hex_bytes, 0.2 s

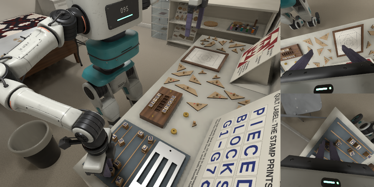R -137 576 234, 0 100 0, 8 0 100, 18. L 286 350 904, 0 100 0, 63 0 77, 128. Base. Camera 1387, -3 67 74, 100 4 0

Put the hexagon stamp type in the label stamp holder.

8038007D7800800800EBD800800800800800800000800800800
